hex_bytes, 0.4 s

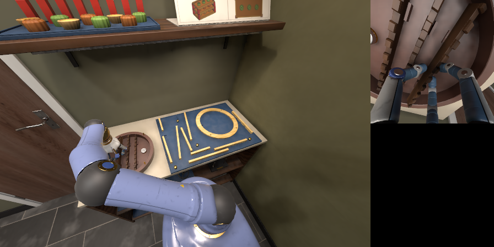R -390 647 363, -2 100 6, -97 0 -25, 26, tips 0 -21 147, 18 11 146, -18 10 147. Base. Camera 1531, 0 73 69, 100 0 0

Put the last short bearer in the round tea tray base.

7F38077AD7FC786802D20800800800800800800800800800800800800
